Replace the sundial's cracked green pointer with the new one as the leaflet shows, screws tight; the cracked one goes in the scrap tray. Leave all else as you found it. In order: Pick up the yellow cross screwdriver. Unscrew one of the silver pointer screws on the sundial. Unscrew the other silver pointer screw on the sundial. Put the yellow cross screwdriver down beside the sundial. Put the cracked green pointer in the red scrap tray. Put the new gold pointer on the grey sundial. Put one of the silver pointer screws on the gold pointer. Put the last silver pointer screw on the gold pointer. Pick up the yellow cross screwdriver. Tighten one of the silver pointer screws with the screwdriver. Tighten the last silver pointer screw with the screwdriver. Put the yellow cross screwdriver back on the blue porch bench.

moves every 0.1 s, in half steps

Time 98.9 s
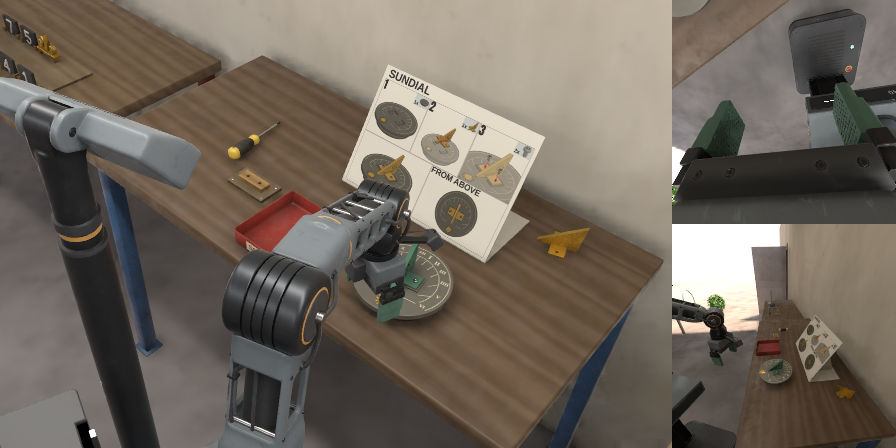C542 R518728455500600500548500412094e485651382

hold
R500496500
R500482500e500482500
R500466500e500464500
R500452500e500454500
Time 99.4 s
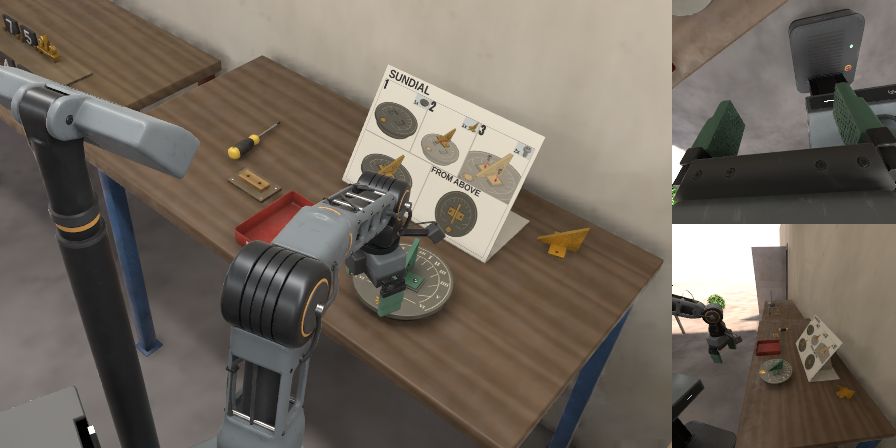C542 R518723455500600500548500412094e485647382

R500446500e498456496
R500448500e499458498
R500456500e500458500
R500460500e500458500
R500460500e500458500
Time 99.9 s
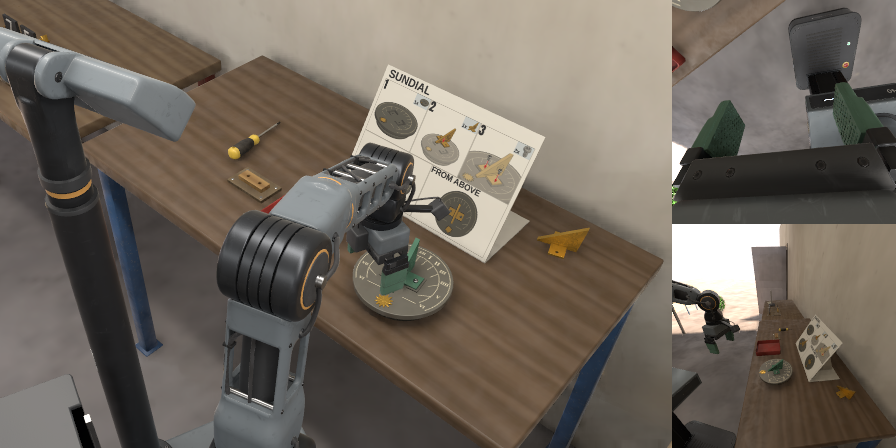C542 R518712455500600500548500412094e485636381

R500462500e500458500
R500470500e502458504
R500484500e502472504
hold
hold
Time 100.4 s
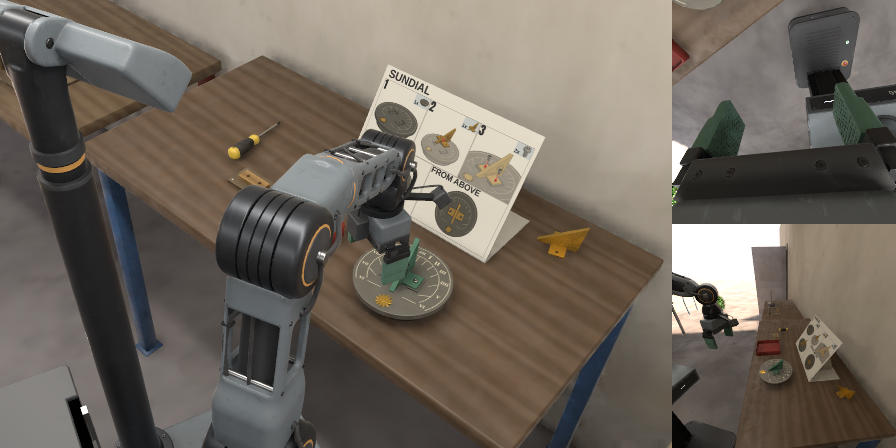C542 R518706455500600500548500412094e485628382

hold
hold
hold
B500500504
B499500513
B498500524
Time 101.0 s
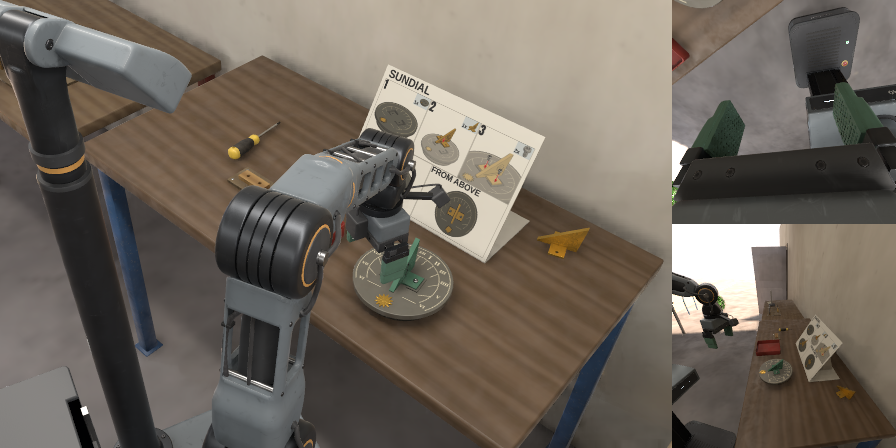C542 R517706456500600500549500413094e485628382

B497500535
B496500544
B495500552
R497500499 B495500560
B494500567
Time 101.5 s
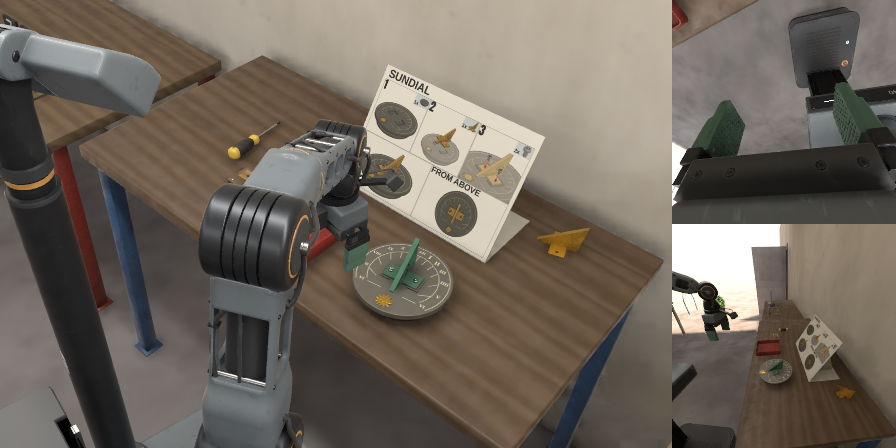C542 R499706461500600500563500422094e479628384

B494500573
B493500577
B493499581
R500500500 B492499584
R498500500 B493499586
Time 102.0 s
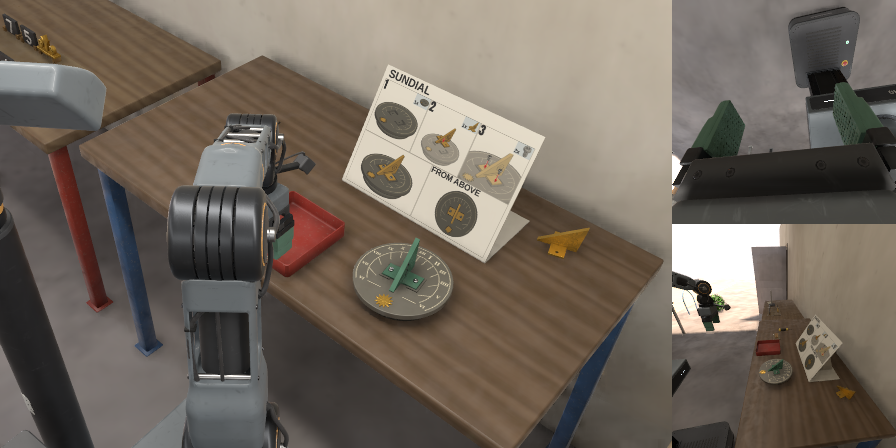C542 R466706464500600500582500442094e470628384

B493499585
B493499584
B493499581
B493499577
B493499571
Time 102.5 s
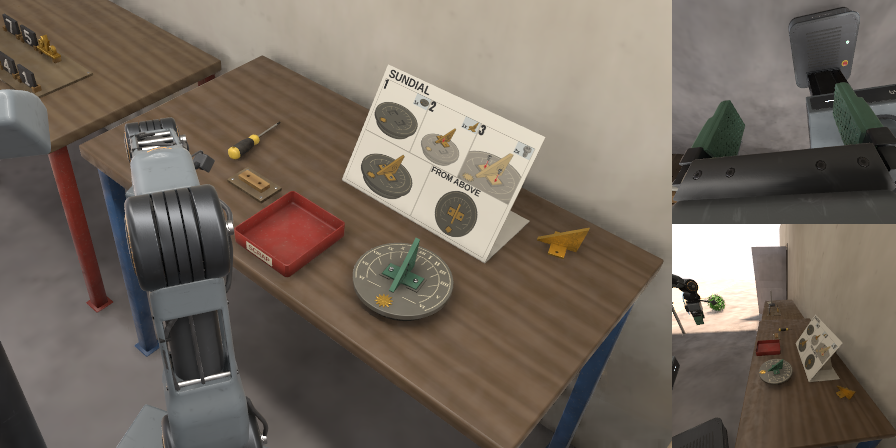C542 R433706458500600500595500469094e459628382

B494500564
B495500557
R502500501 B496500549
B497500540
R502500501 B498500531
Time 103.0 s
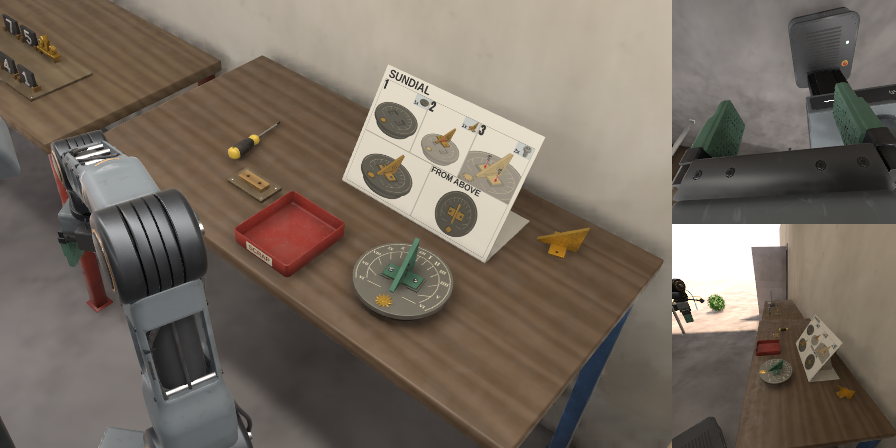C542 R412706448500600500599500488094e453628379

B498500520
B499500510
R502498501 B502500502
B509500500
B518500499
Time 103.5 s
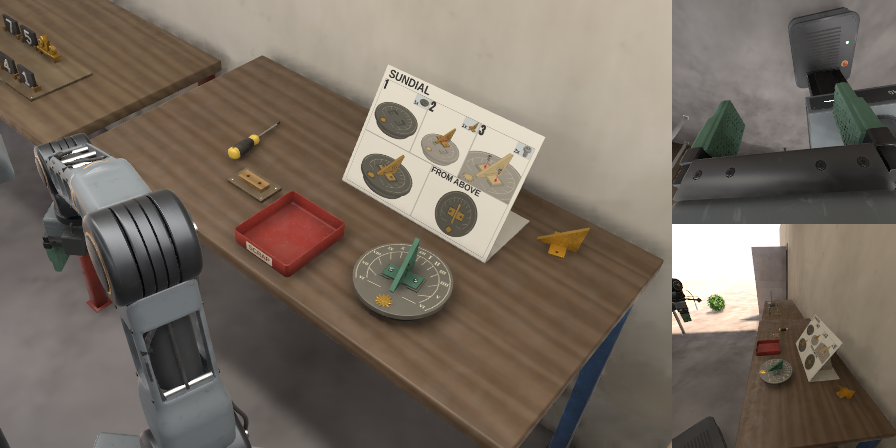C542 R409705447500600500600500492094e452628380

B527500500
B535500500
B543500500
B550500500
B557500500
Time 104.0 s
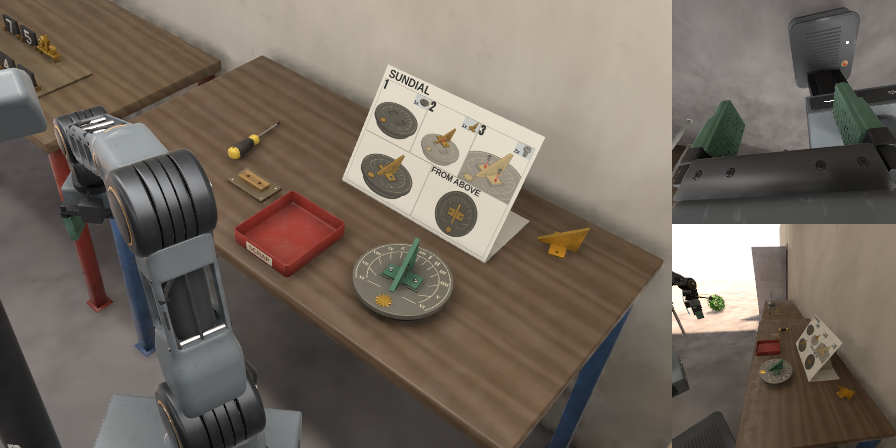C542 R411706466500600500600500492094e454628399

B562500500
B567500500
B570500500
B572500500
B573500500
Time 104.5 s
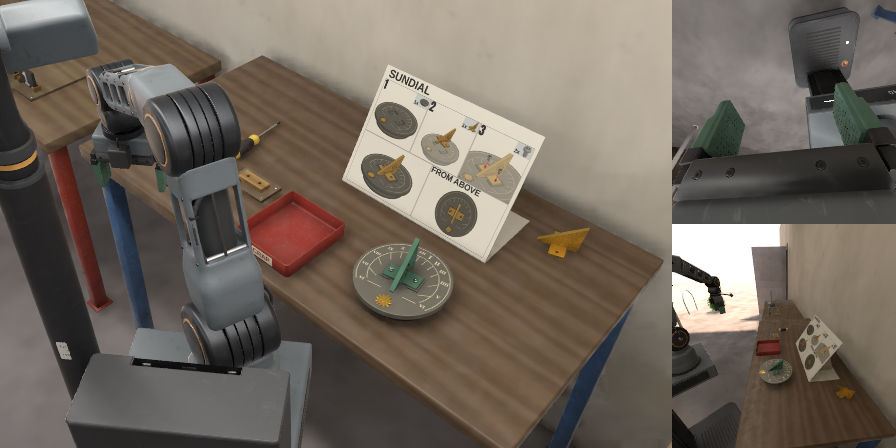C542 R414706501500600500600500492094e457628434

B574500500
B573500500
B571500500
B568500500
R501500498 B563500500
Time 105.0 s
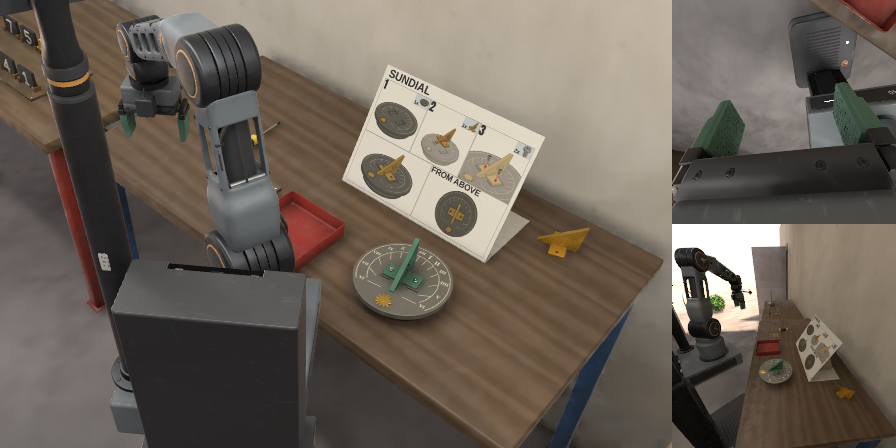C542 R417706538500600500600500492094e460628471

B558500500
B552500500
B546500500
B538500500
B530500500
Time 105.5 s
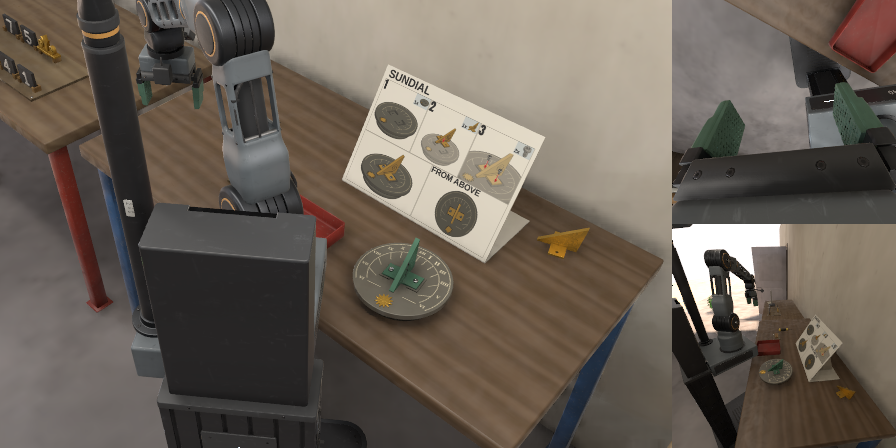C542 R419706565500600500600500492094e462628497

B521500500
B512500500
hold
hold
hold
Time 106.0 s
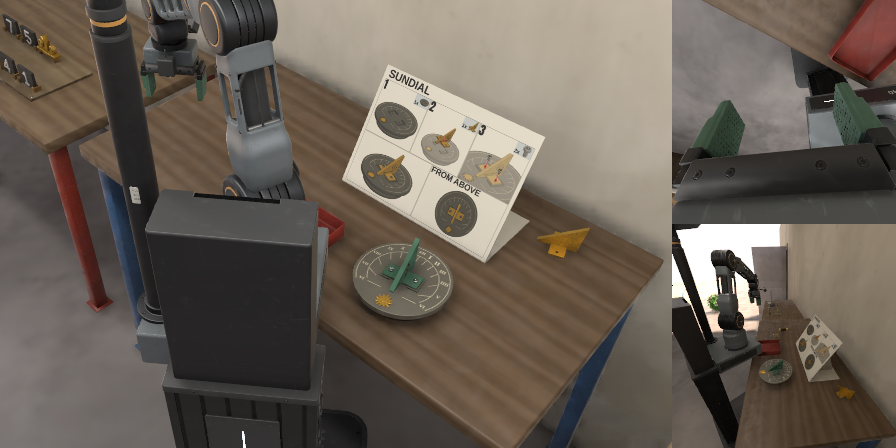C542 R419706570500600500600500492094e462628503

hold
E499500
E486499
E459496
E425492
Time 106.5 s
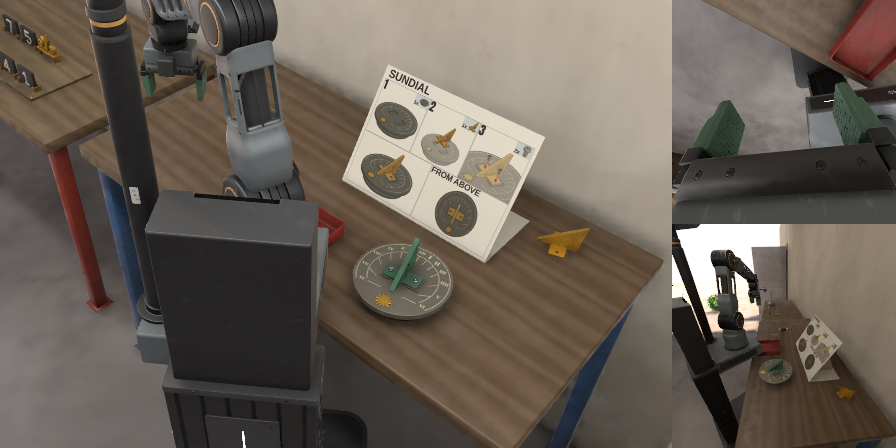C542 R419706570500600500600500492094e462628503

E396489
E383487
E389488
E414491
hold
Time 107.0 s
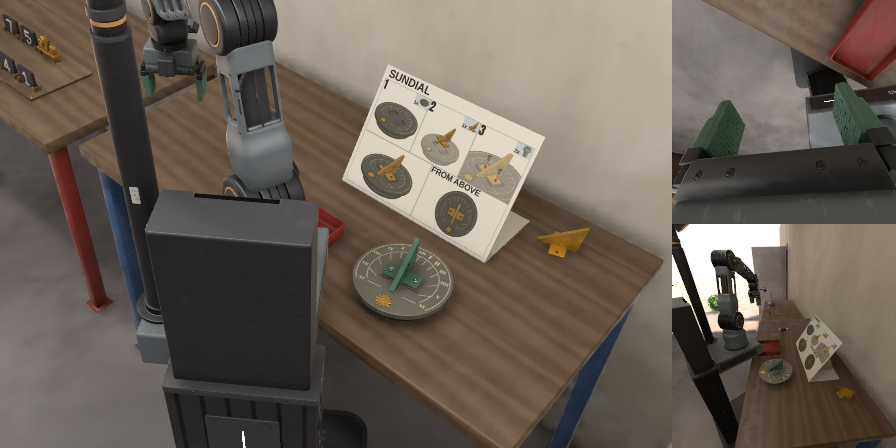C542 R419706570500600500600500492094e462628503

hold
hold
hold
hold
hold
hold
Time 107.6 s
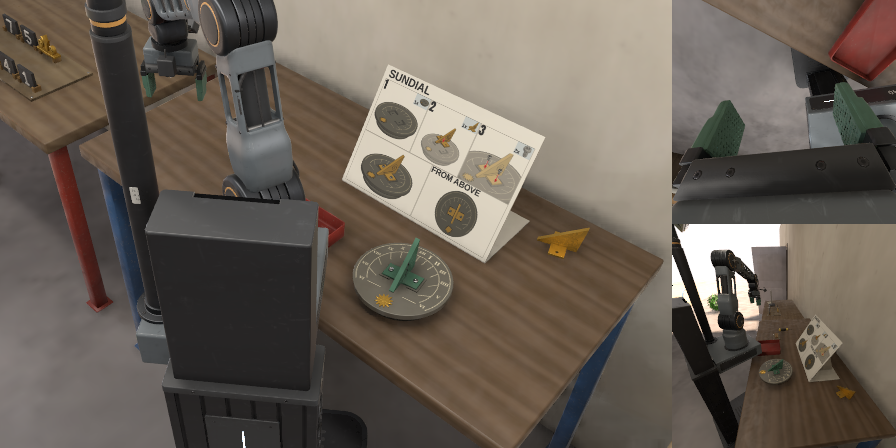C542 R419706570500600500600500492094e462628503

R507520515500504500497
R512542534500510500492
R522566557500514500500
R528580570500518500486
R534592577500520500500
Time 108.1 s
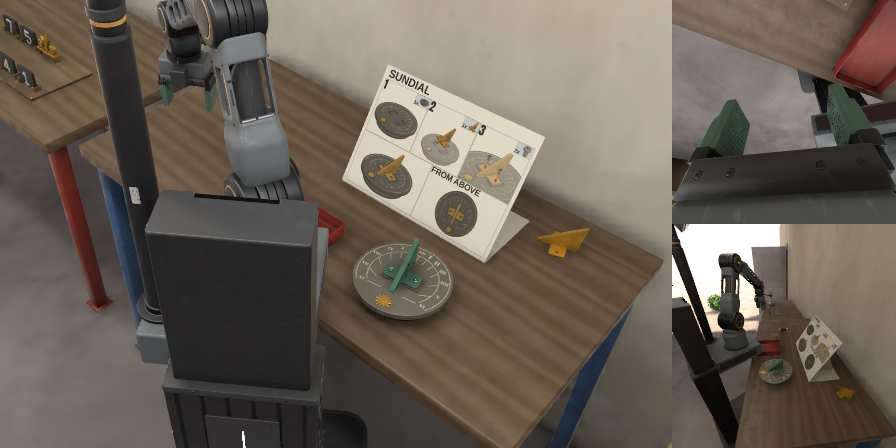C542 R424720582500600499598500481080e458631513

R532596582500520500492
R532596582502520500500
R532594582502520500495
R532594582502520500500
R532594582502520500495
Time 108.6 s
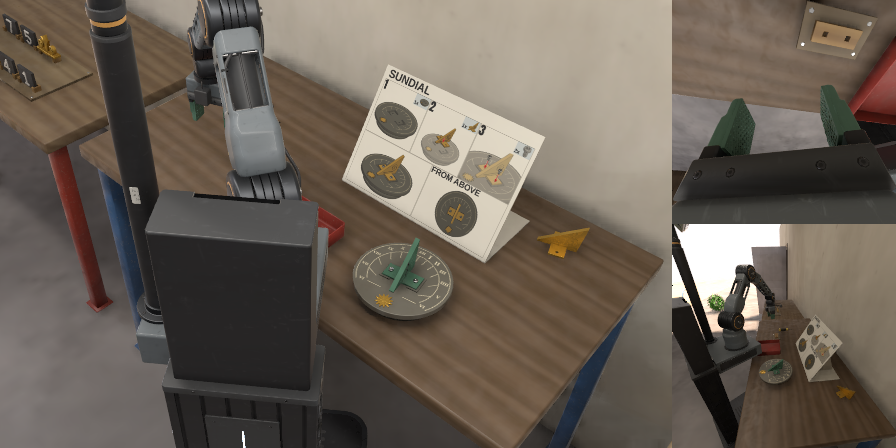C542 R432745603500600499593500464066e454644536

R532592582502520500500
R532592582502520500494
R530592582502520500500
R530588580502520500500
R525570565502516502500
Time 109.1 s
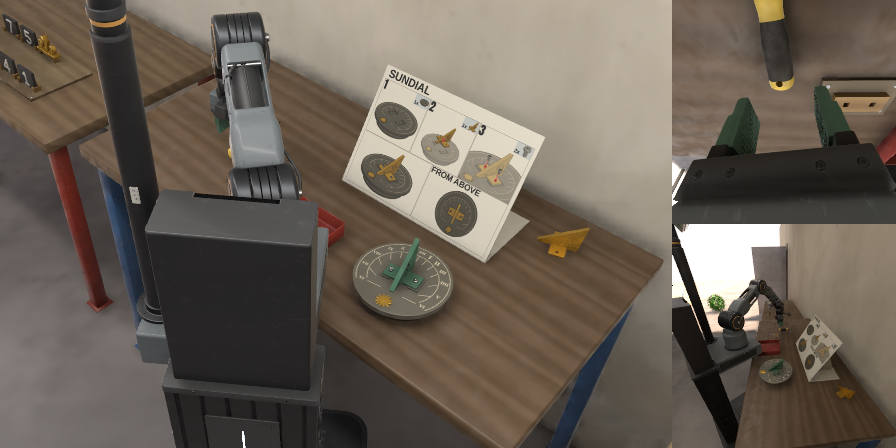C542 R440768624500600499585499448059e455666556

R520550545502510502500
R512526522
R503508508502502500503
hold
hold
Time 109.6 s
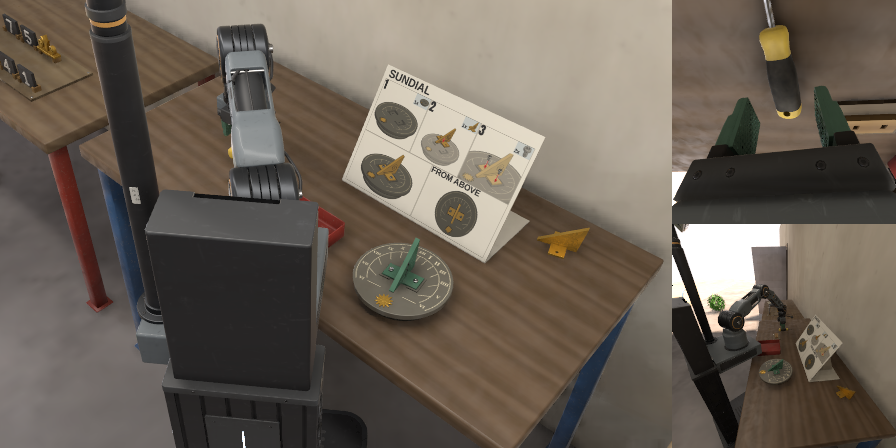C542 R442773628500600500583500445059e456674561

R500500500
R500500500500500500503
R500500500500500500495
hold
hold
